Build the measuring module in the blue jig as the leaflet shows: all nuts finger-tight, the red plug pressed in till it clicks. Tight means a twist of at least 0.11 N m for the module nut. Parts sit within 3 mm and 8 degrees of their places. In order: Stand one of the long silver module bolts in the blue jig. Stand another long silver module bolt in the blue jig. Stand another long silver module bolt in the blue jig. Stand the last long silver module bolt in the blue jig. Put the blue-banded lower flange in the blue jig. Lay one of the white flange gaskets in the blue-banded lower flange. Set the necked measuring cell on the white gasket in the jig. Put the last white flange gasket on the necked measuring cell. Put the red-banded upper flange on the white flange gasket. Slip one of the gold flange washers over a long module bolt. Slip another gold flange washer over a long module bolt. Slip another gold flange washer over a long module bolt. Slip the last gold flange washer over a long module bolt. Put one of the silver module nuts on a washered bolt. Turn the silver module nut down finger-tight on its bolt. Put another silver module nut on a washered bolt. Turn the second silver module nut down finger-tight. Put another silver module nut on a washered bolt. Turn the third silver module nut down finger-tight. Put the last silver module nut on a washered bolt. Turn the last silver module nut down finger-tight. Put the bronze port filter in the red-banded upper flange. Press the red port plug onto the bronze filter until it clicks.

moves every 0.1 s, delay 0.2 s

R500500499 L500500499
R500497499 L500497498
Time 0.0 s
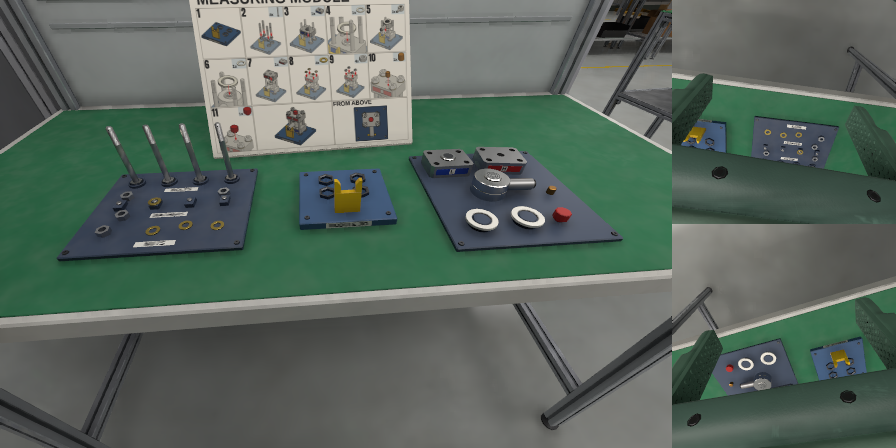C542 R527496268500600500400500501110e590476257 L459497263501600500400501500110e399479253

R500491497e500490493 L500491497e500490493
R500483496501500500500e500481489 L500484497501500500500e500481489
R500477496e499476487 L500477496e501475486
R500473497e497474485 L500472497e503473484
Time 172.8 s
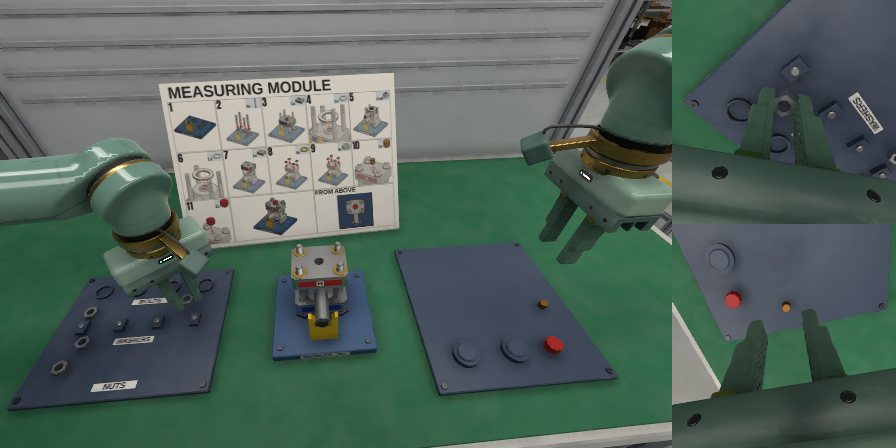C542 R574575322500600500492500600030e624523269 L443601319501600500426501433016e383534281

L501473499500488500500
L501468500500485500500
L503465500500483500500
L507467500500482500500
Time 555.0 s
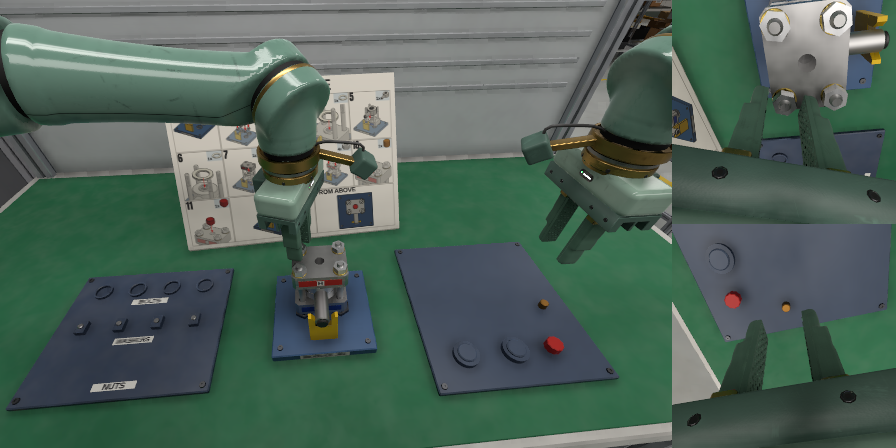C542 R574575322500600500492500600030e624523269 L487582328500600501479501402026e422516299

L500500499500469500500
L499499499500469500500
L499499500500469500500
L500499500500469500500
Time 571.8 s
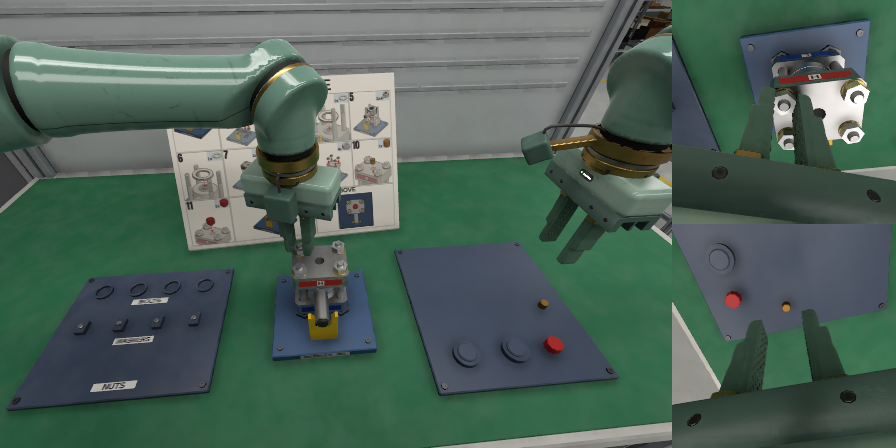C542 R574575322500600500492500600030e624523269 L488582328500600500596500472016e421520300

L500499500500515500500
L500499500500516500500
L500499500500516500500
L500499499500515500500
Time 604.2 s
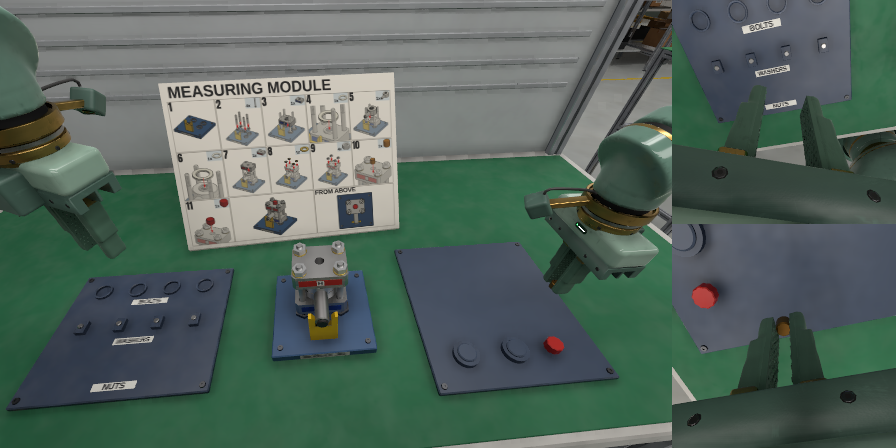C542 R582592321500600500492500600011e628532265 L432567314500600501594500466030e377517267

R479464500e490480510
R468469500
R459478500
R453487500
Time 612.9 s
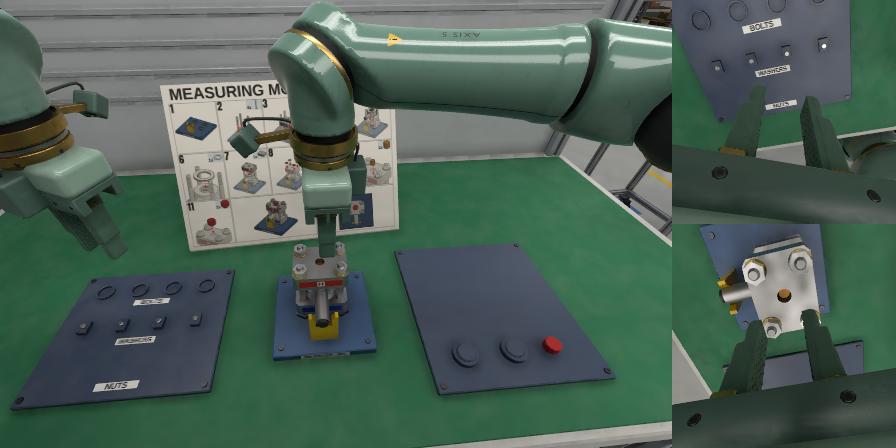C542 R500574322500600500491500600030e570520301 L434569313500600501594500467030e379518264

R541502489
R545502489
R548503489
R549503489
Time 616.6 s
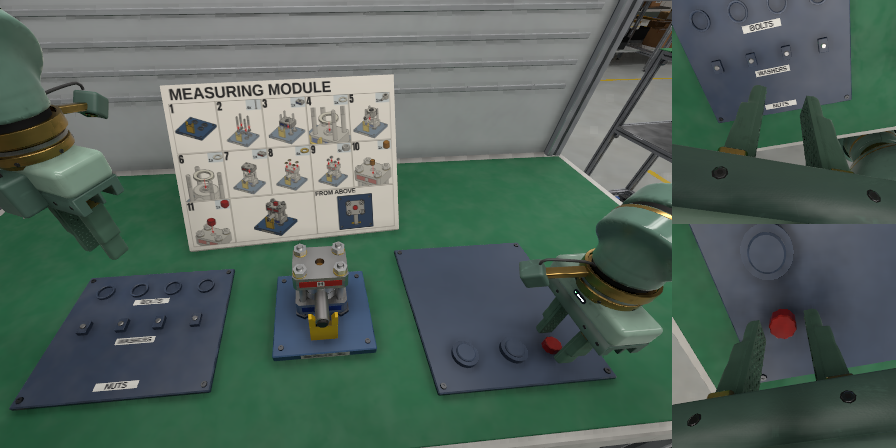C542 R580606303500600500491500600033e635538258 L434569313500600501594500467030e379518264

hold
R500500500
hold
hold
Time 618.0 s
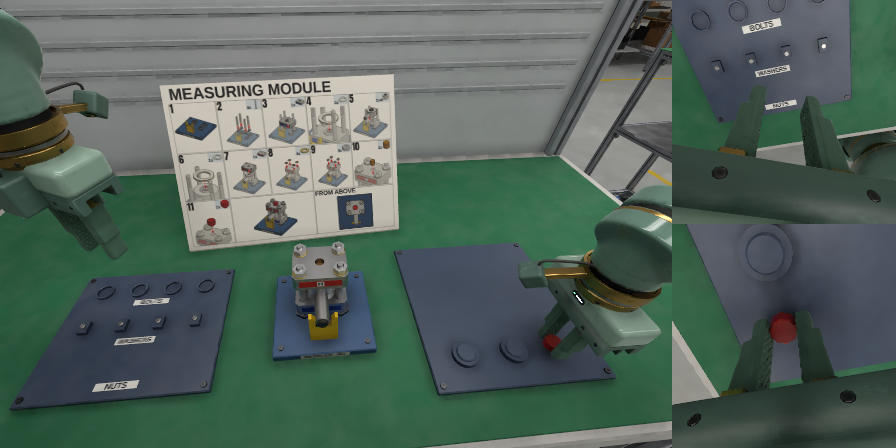C542 R579606303500600500492500600020e635538258 L434569313500600501594500467030e379518264

R499483500
R497483500
R496480501
R494476501
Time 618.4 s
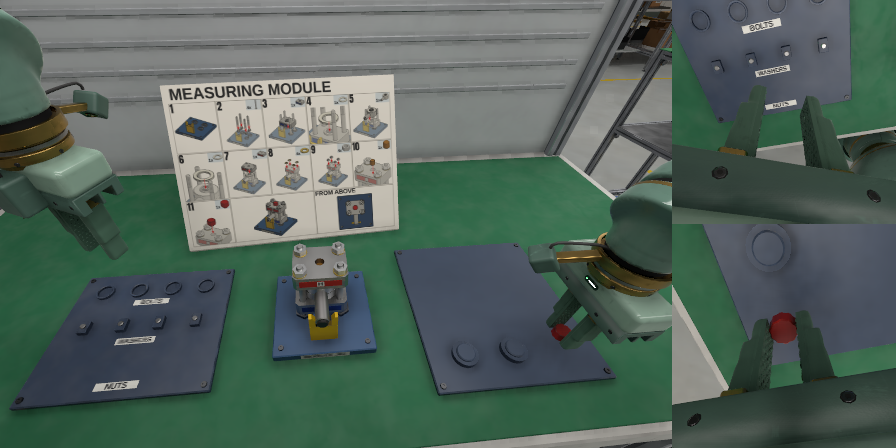C542 R579598304500600500491500600020e635536257 L434569313500600501594500467030e379518264

R491469502
R488464503
R482463505e489479515 Le500500500
R474467507
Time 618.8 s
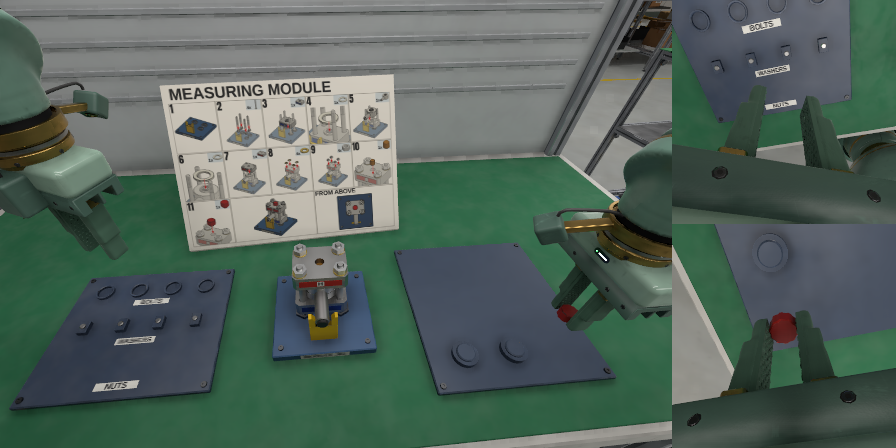C542 R576587304500600500491500600020e634533259 L434569312500600501594501467030e379518264

R465475508
R458484510
R454492511
R453497510
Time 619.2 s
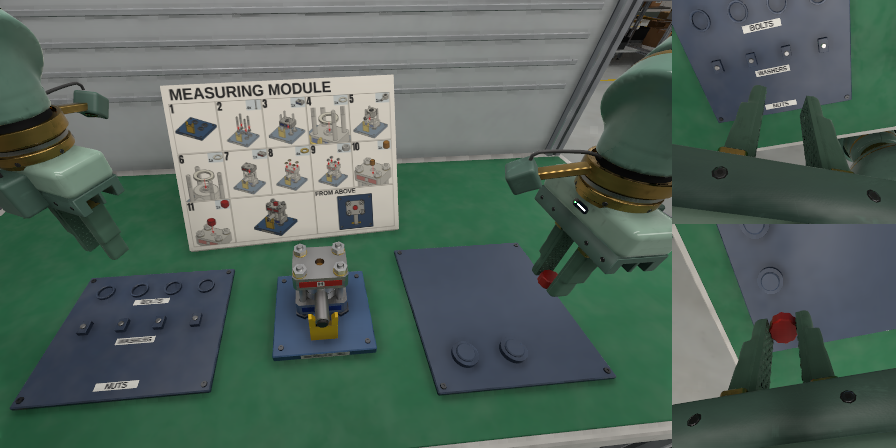C542 R564574308501600500491500600020e627524268 L434569313500600501594501467030e379518264

R453499511501500501500
R452500512
R451500511
R452500510
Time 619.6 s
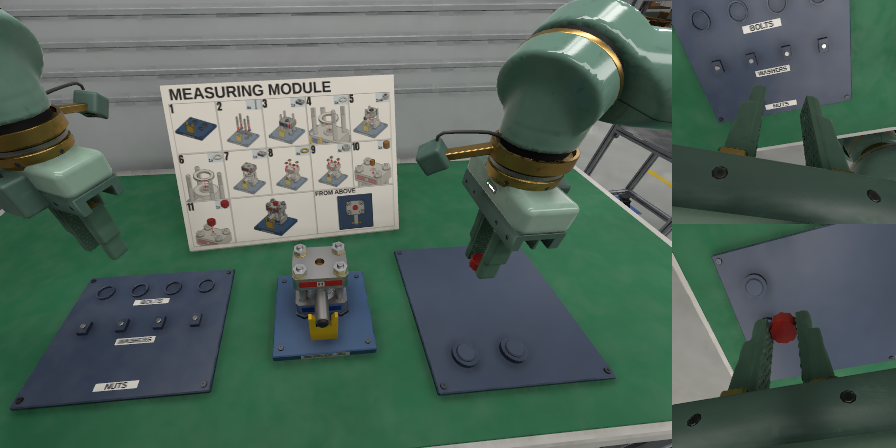C542 R543573312501600500491500600020e612521283 L434569312500600501594501467030e379518264

R453499511
R453500512
R453501513
R454501512
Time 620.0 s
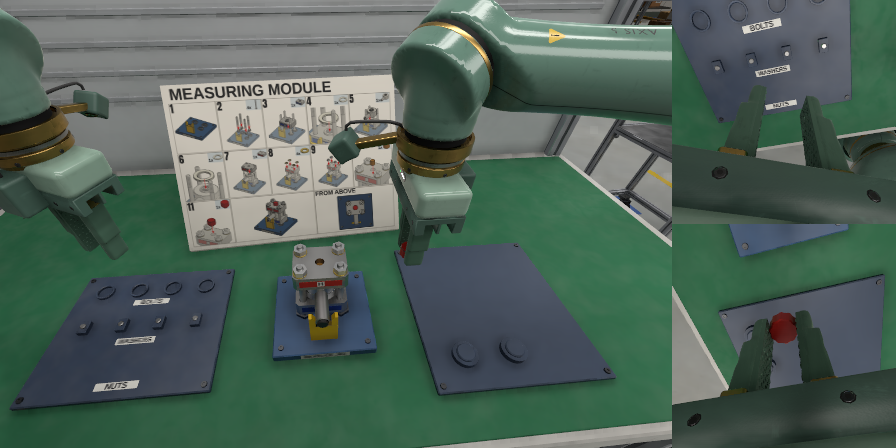C542 R523572317501600500491500600020e594519294 L434569313500600501594501467030e379518264

R460500510
R468501507
R475504506
R481508506
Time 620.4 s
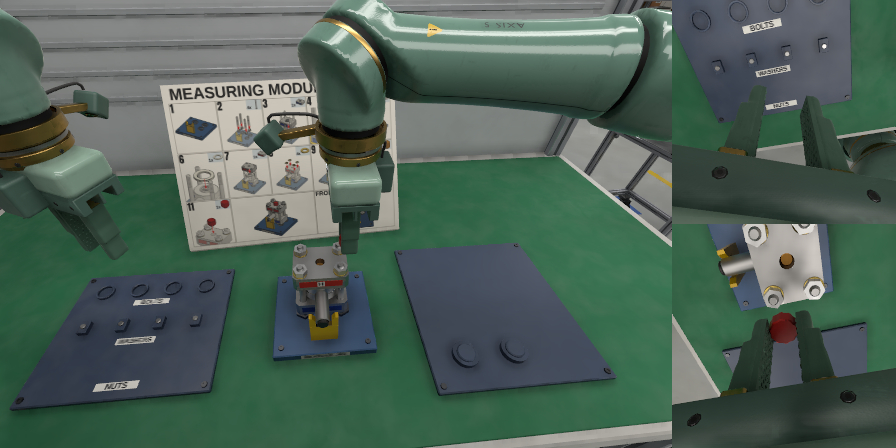C542 R504573321500600500491500600020e575519300 L434569312500600501594501467030e379518264

R487513504
R493516501
R498515500
R500511500
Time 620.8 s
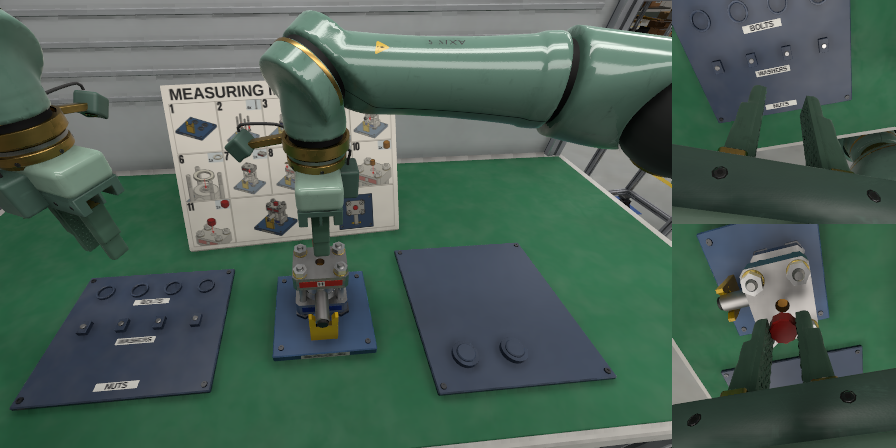C542 R497577323500600500491500600020e566521301 L434569313500600501594500467030e379518264

R501506500
hold
hold
hold
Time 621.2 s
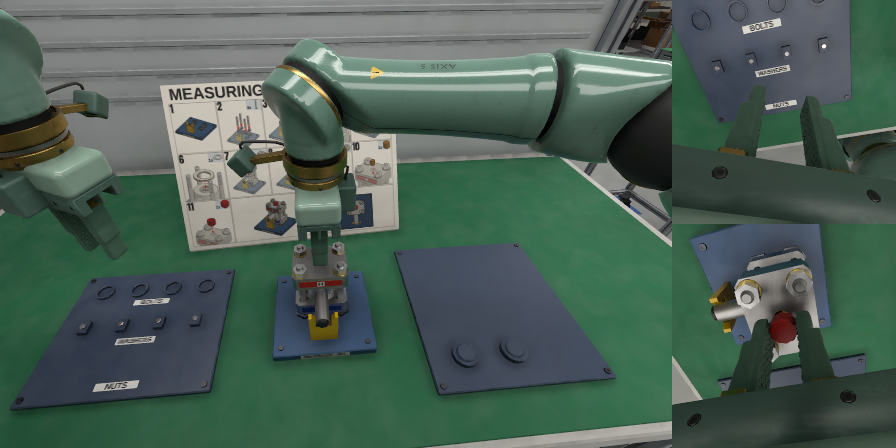C542 R496581323500600500491500600020e566524302 L434569313500600501594500467030e379518264

hold
R499500499
hold
R499501498
hold
R500501499
R500501499
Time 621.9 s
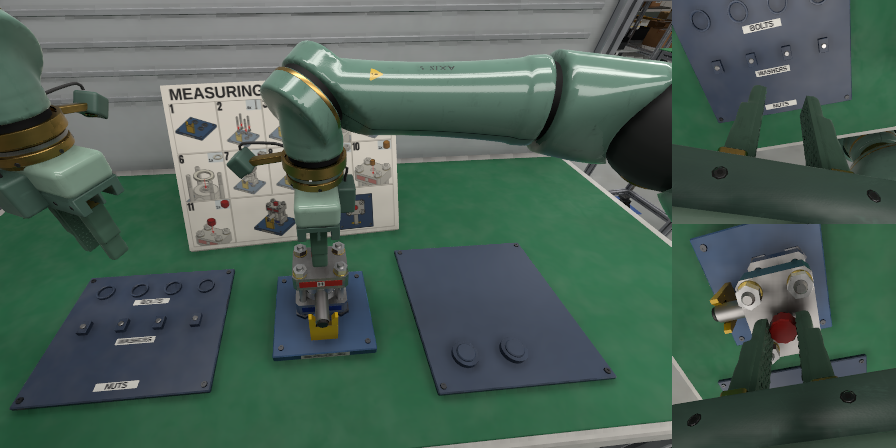C542 R496582323500600500491500600020e566524302 L434569313500600501594500467030e379518264

R500501499
R500501499
R500501500
hold
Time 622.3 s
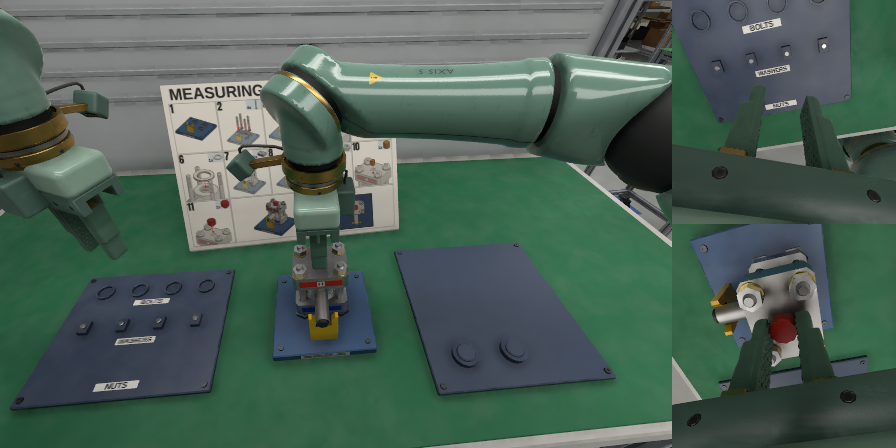C542 R496582323500600500491500600020e566525302 L434569313500600501594500467030e379518264

R500501500
hold
R500500499
hold
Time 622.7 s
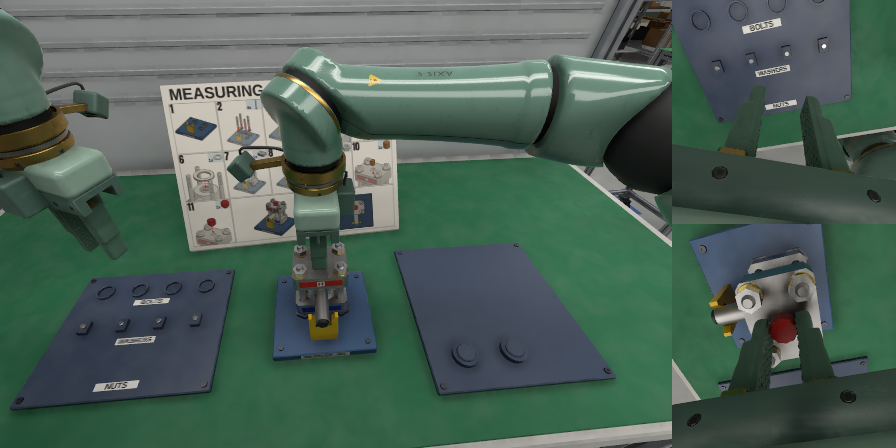C542 R496583323500600500491500600020e566525302 L434569313500600501594500467030e379518264

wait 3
R500500499
R500501499
hold
R500501500
R499502500
hold
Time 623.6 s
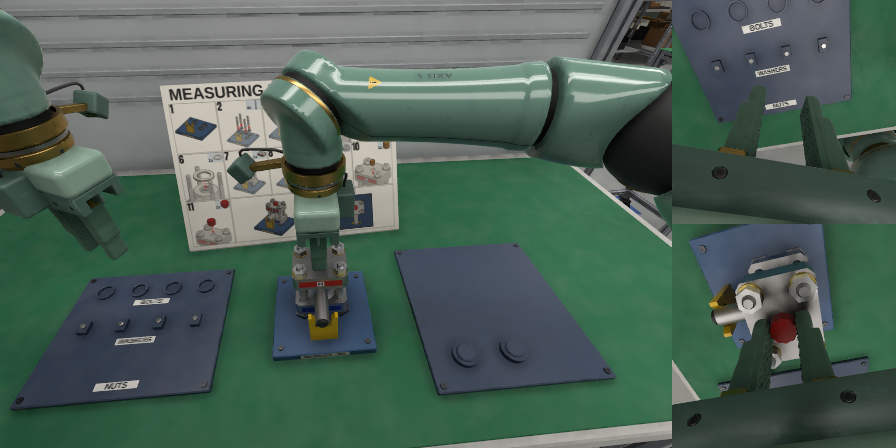C542 R496583323500600501491499600020e566525303 L434569313500600501594500467030e379518264

R499501499
hold
R499501500
hold
R499502500
hold
R499503500
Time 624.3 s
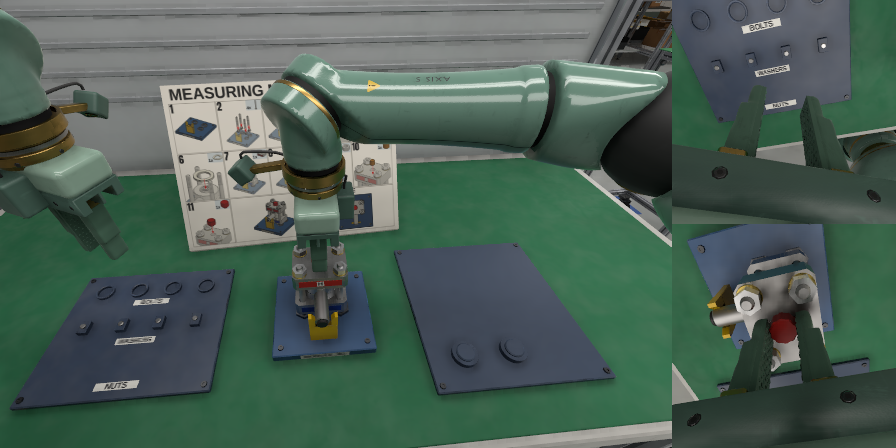C542 R496584323500600500491500600020e566526303 L434569312500600501594501467030e379518264

hold
R499504499
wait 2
R499504499
hold
R499505499
R499506499
hold
R499507500499500500500
hold
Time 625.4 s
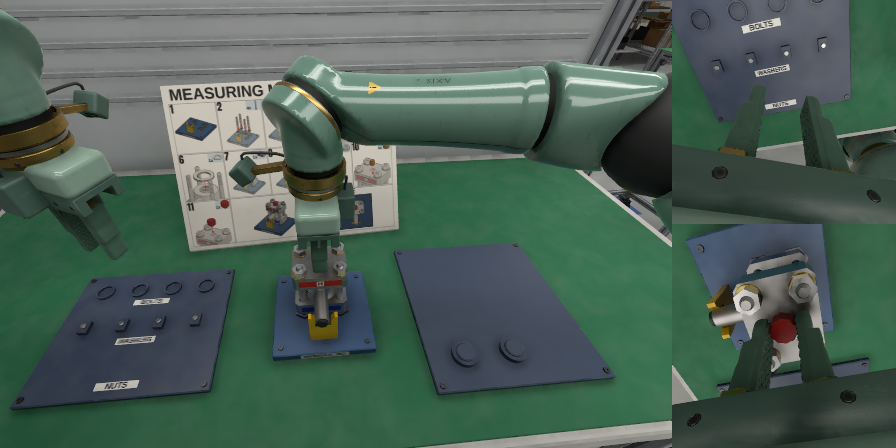C542 R496584323500600501491499600020e566526303 L433569313500600501594501467030e379518265

R499508499
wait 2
R499507499
R498505499
R499504499
R499503499
R498501499
hold
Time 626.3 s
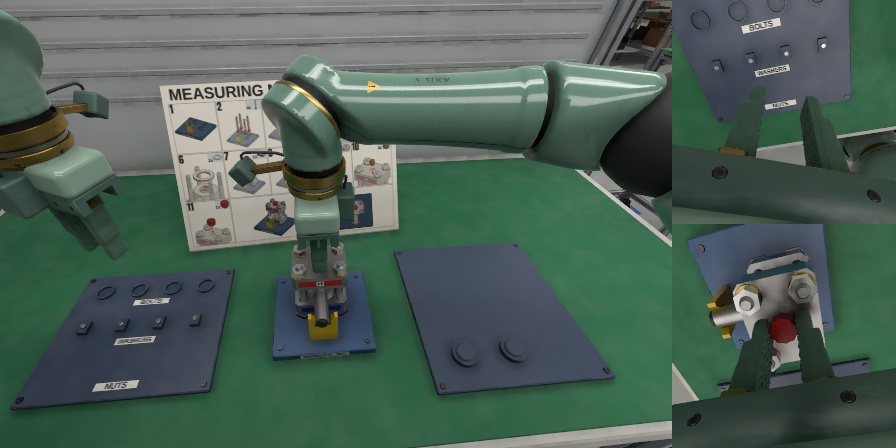C542 R496584323500600500491500600020e566526303 L433569313500600501594500467030e379518265

R498500500
R498499500
hold
R498498500
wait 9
R499498500
hold
R499497500
hold
hold
hold
hold
hold
hold
hold
hold
R500499499
hold
hold
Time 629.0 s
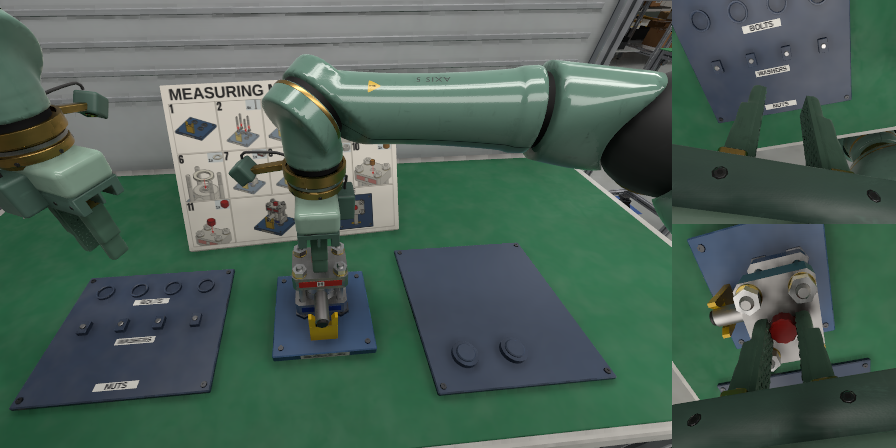C542 R496584323500600500491500600020e566526303 L434569313500600501594500467030e379518264

hold
R500499499500500500514
R500499499500500500510
hold
R500500500
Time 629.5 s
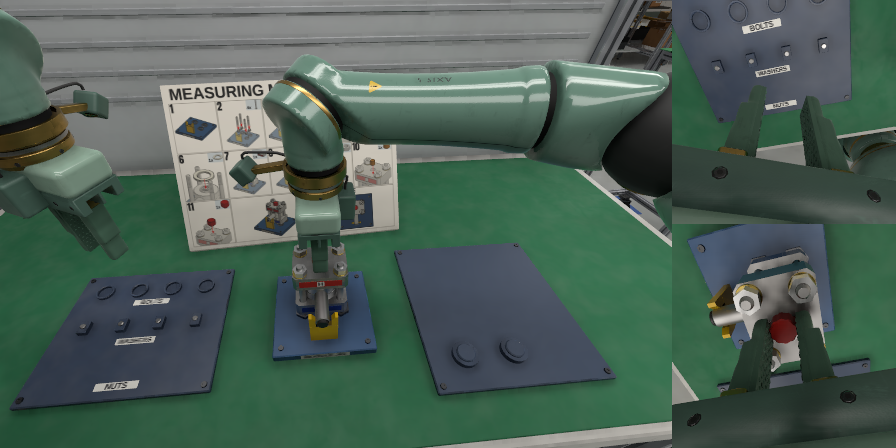C542 R496584323500600500491500600025e566526303 L434569313500600501594500467030e379518264

R500499500
R500497499
R499495499
R500494499500500500505
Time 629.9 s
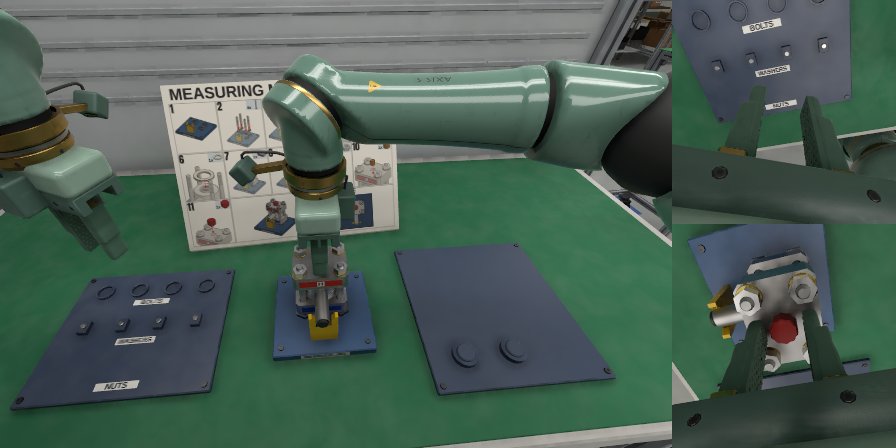C542 R496584323500600500491500600030e566526303 L434569313500600501594500467030e379518264

R500493500500500500503
R501489500
R501485500
R500483499
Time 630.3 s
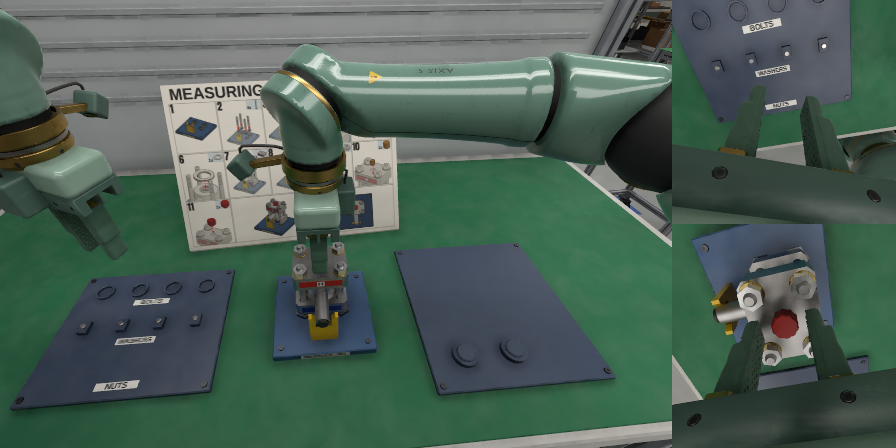C542 R496582323500600500491500600033e566524302 L434569313500600501594500467030e379518264

R499484499
R500487499
R500491499500500500505
hold
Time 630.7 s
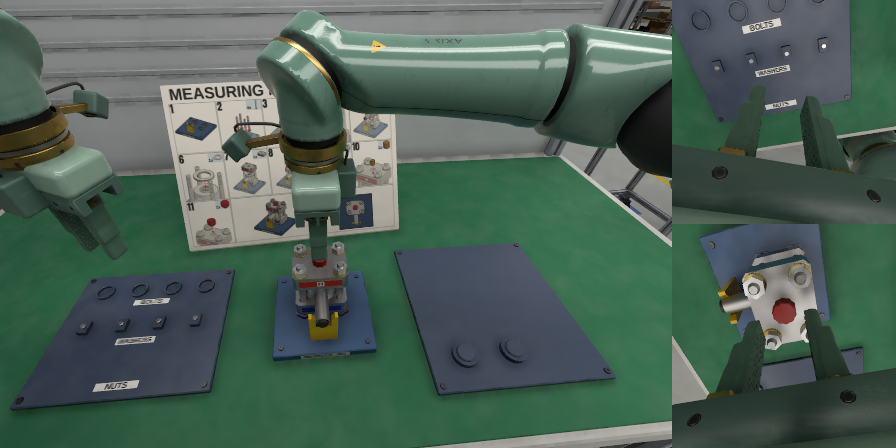C542 R496575323500600500491500600033e566520301 L434569313500600501594500467030e379518264

R500499500
R500499500500500500497
hold
hold
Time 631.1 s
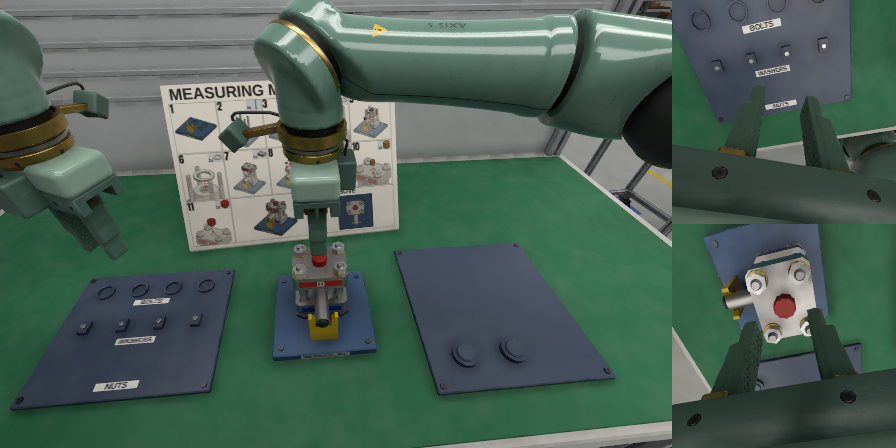C542 R496573323500600500491500600038e565519301 L434569313500600501594500467030e379518264

hold
hold
R505498499
R510496499500500500504
R516494498
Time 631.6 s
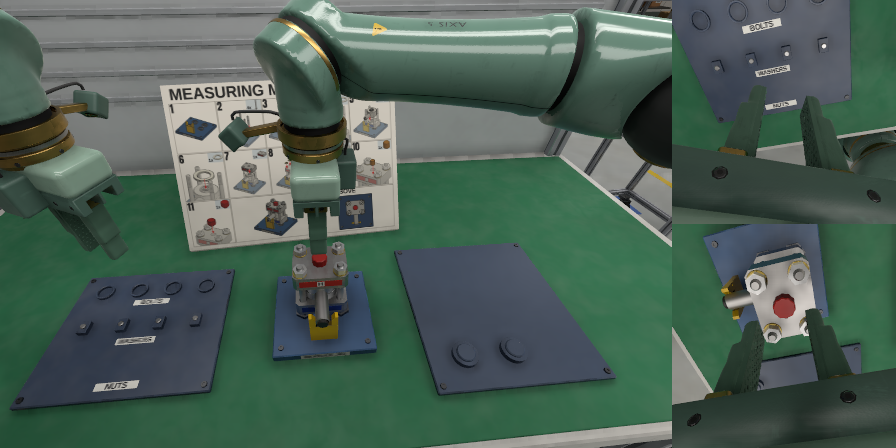C542 R496573323500600500491500600035e565519301 L434569313500600501594500467030e379518264

R521493498
R524493498
R526494497
R528497496
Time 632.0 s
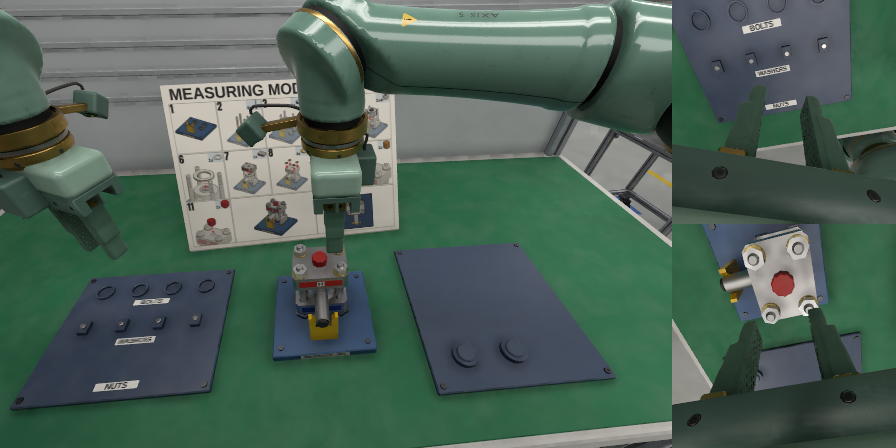C542 R502571322500600500491500600039e572518300 L434569313500600501594500467030e379518264

R530498495500500500505
R535498494
R541497493
R544497492
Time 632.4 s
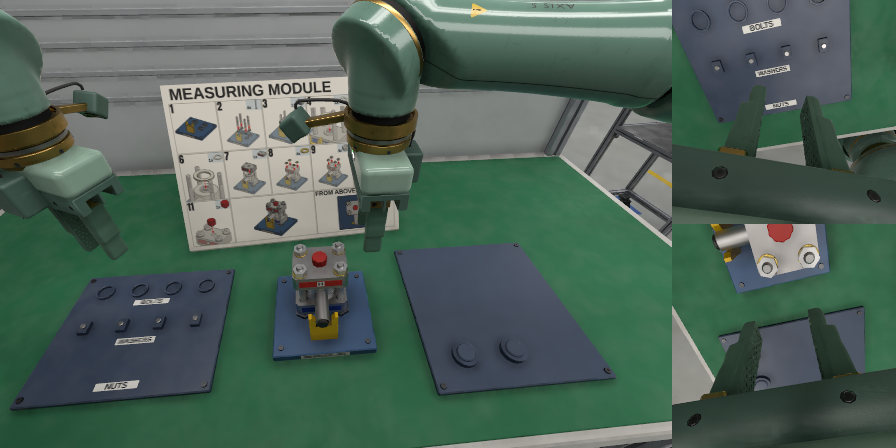C542 R514570321499600500491500600041e583517298 L434569313500600501594500467030e379518264

R545498491
R546499491
R546499492
R544499493
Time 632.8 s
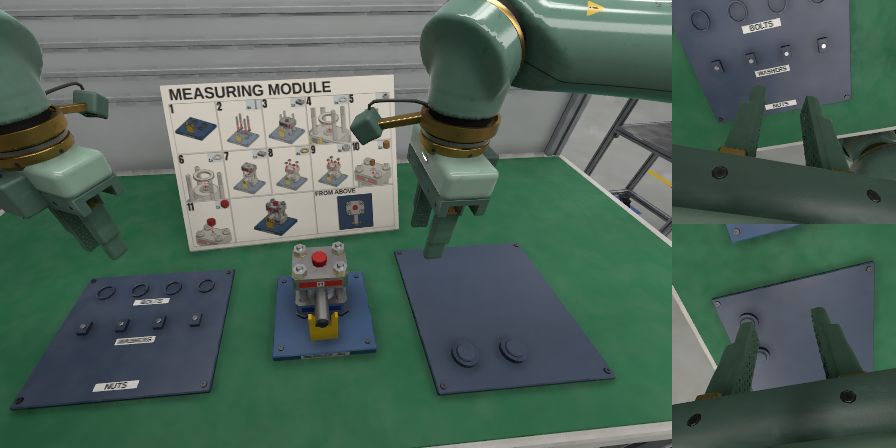C542 R532569318499600500491500600044e600517291 L434569313500600501594500467030e379518264

R541499494
R535499496
R527498497
R519499498
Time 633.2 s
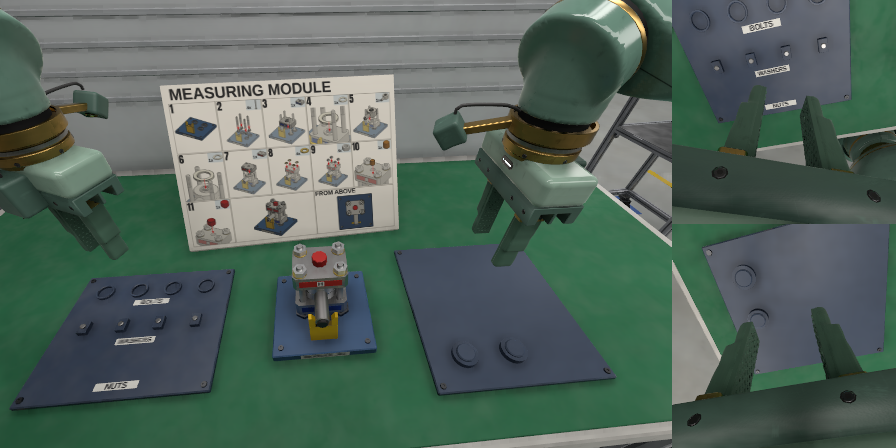C542 R551569315499600500491500600044e615518280 L433569313500600501594500467030e379518264

R512500498
R506500499
hold
hold
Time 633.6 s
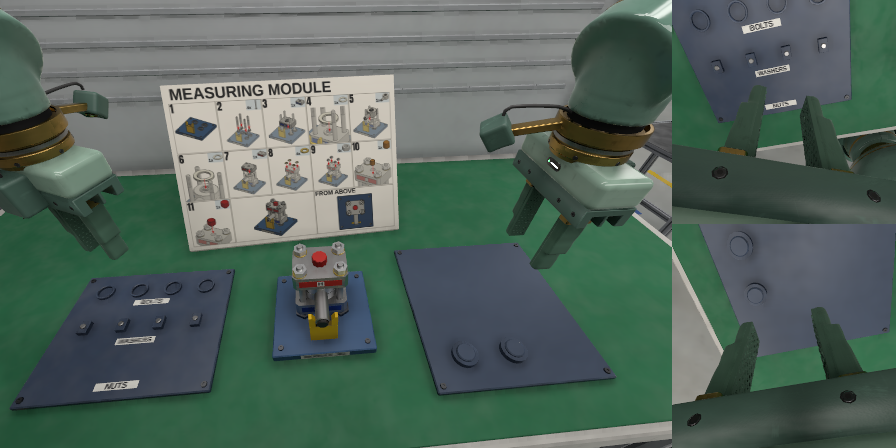C542 R560568315499600500491500600044e621519274 L434569313500600501594500467030e379518264

hold
hold
hold
hold
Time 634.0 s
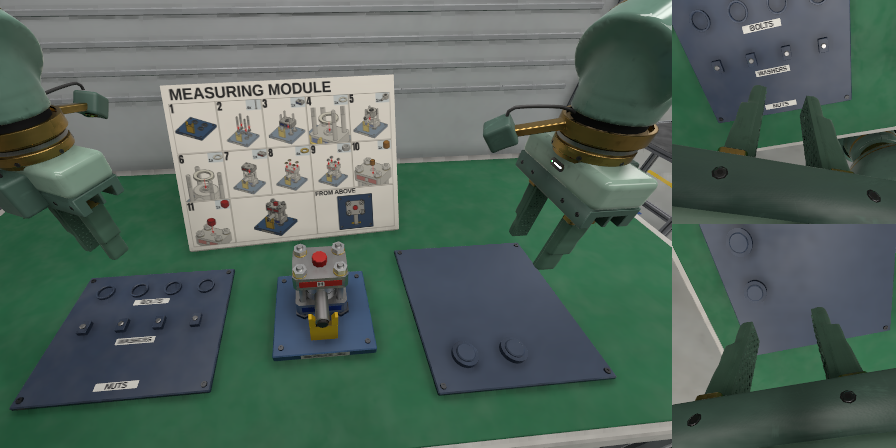C542 R561568315500600500491500600044e621519274 L434569313500600501594500467030e379518264

hold
hold
hold
hold
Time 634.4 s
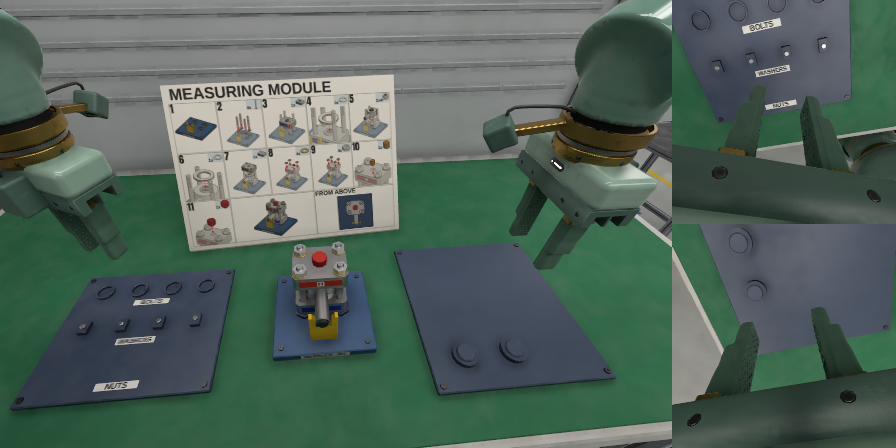C542 R561568315500600500491500600044e621519274 L434569313500600501594500467030e379518264

done
